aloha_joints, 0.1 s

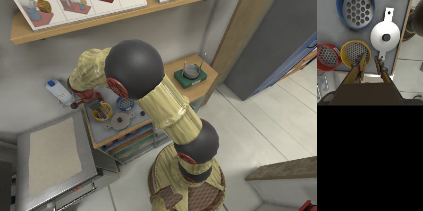R joints -31 14 22 94 0 49 112, 517 293 89, 0 0 -100, -99 -15 0, 30. Torso joints 178. Base. Camera 37 163 775, 47 -25 -85, -46 -89 0
[-0.541, 0.245, 0.378, 1.647, 0.002, 0.862, 1.960, 0.22, 0.178, 0.000, 0.000, 0.000]

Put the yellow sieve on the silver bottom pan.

[-0.539, 0.253, 0.380, 1.647, 0.003, 0.852, 1.958, 0.22, 0.178, 0.000, 0.000, 0.000]
